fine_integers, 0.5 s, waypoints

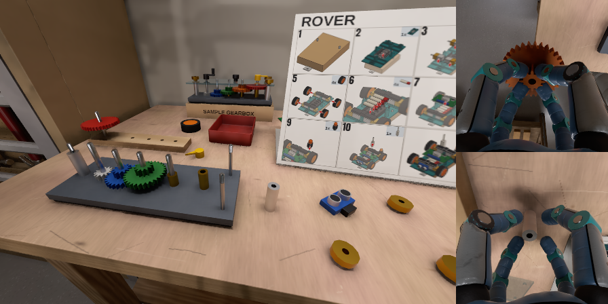R 250 -577 44, 0 0 -100, 86 51 0, 32, tips 0 -22 123, 23 0 123, 0 23 123, -22 0 123. L 416 388 154, 0 0 -100, 60 -80 0, 14, tips 0 14 121, 14 0 122, 0 -14 122, -15 0 122. Base. Head -5 31. Camera 167 -8 198, 85 -8 -52, -9 -100 0
24987,-57677,4412,-15494,-27280,7,3176,0,-2244,12308,2267,0,12307,0,2272,12306,-2243,0,12313,41633,38803,15394,-29749,-10019,-17,1385,0,1371,12145,1440,0,12215,0,-1354,12184,-1469,0,12198,0,0,0,-888,5416

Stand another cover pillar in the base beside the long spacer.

24955,-57770,4137,-15499,-27287,17,2949,0,-1998,12308,2023,0,12305,0,2028,12304,-1998,0,12311,41629,38804,15406,-29748,-10019,-12,45,0,570,11743,50,0,11420,0,140,11367,13,0,11398,9,1,-4,-862,5416
